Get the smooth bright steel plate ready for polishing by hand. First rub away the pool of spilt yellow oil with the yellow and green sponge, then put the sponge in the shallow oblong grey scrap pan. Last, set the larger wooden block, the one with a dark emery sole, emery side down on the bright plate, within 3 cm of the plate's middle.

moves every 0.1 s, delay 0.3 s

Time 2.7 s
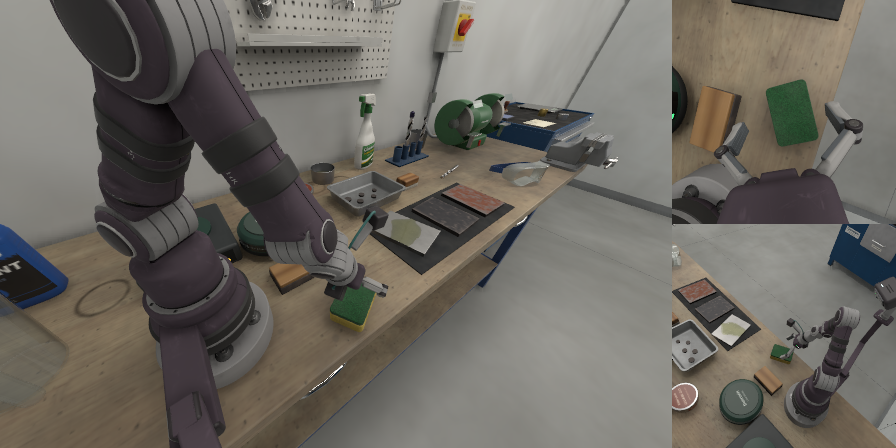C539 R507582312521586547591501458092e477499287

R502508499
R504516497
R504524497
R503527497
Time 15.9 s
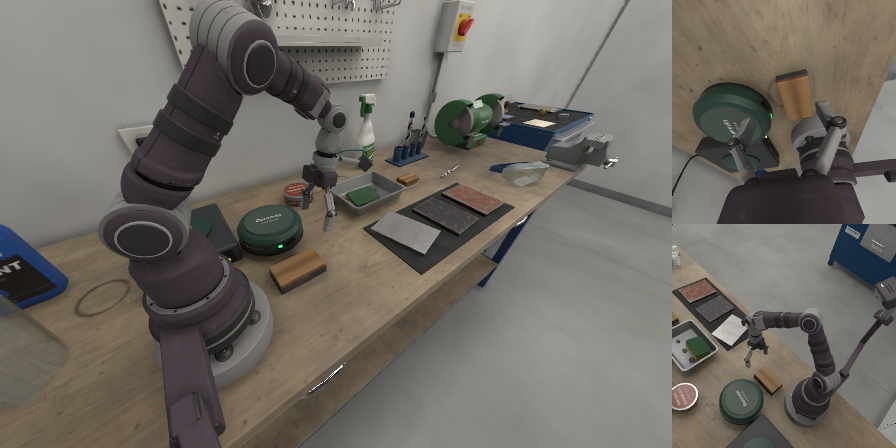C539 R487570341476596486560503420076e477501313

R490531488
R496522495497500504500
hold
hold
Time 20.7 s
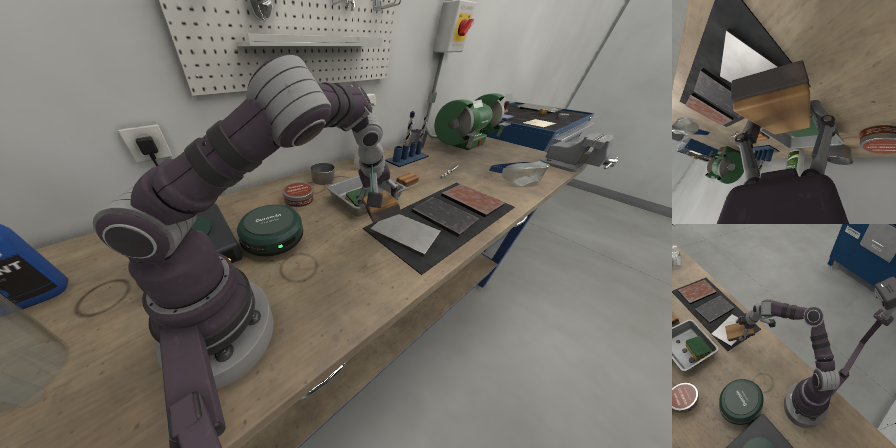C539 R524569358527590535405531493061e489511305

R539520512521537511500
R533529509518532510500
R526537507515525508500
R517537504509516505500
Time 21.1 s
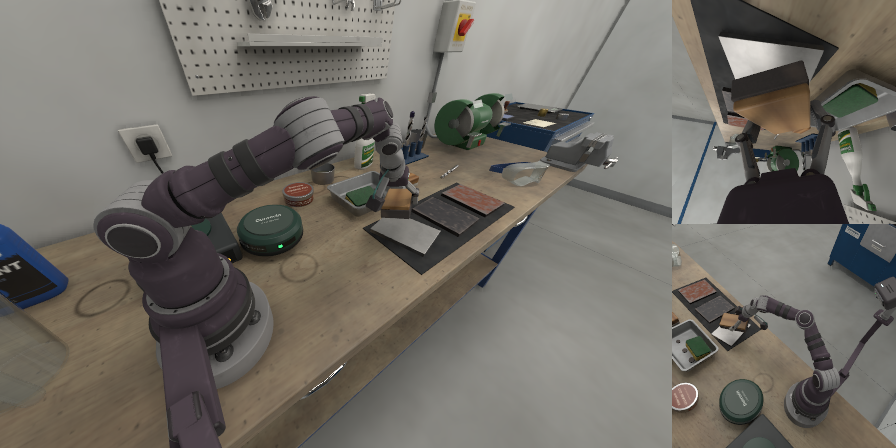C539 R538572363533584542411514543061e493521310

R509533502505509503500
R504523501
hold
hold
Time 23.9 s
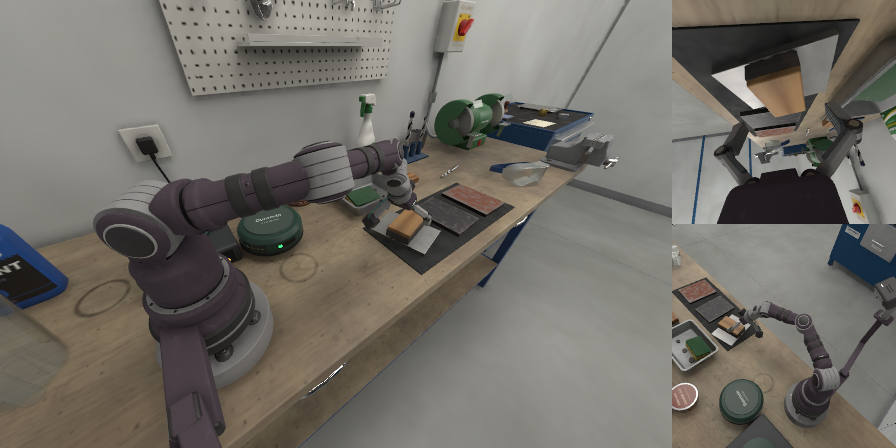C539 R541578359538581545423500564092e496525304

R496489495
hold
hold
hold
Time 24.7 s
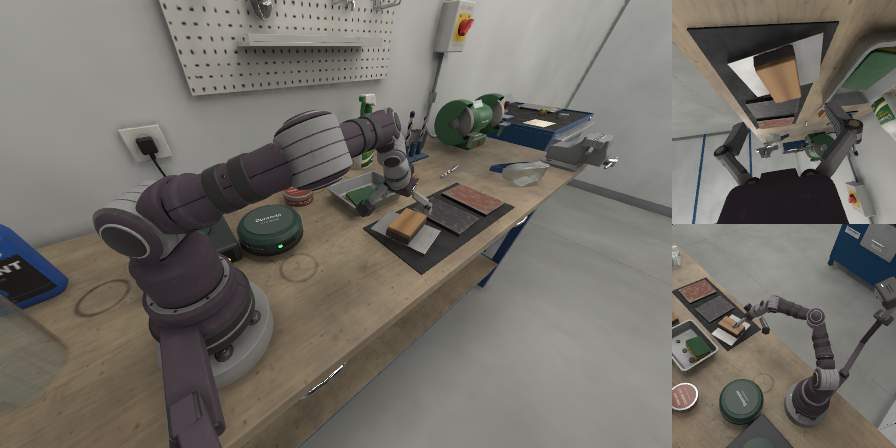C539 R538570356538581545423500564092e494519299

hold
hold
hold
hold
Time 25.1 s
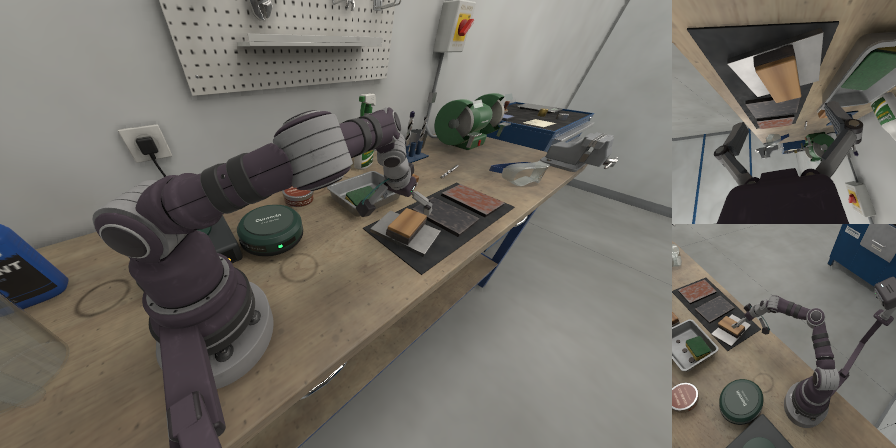C539 R538570356538581545423500564092e494519299

hold
hold
hold
hold
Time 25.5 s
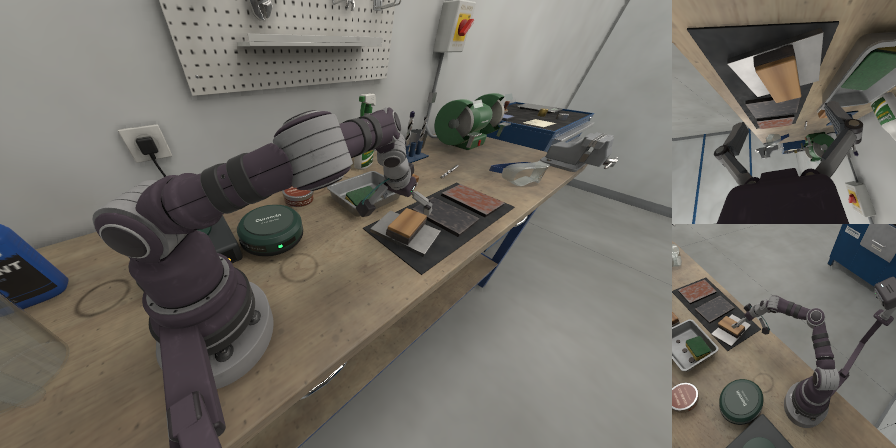C539 R538570356538581545423500564092e494519299

hold
hold
hold
hold
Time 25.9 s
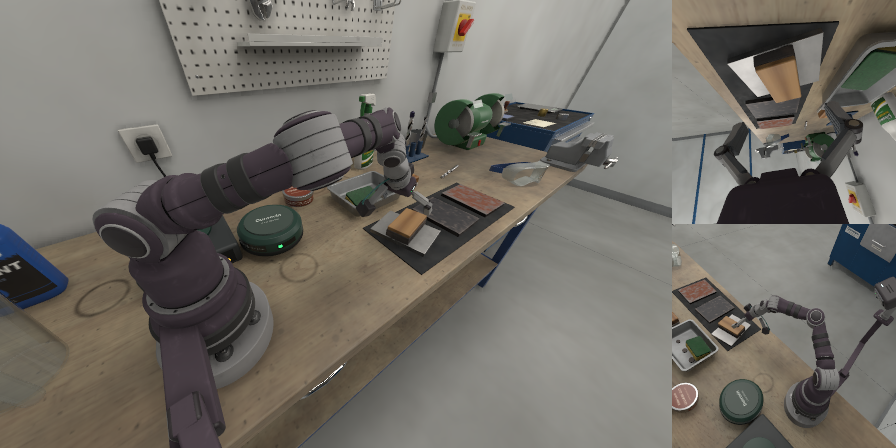C539 R538570356538581545423500564092e494519299

done
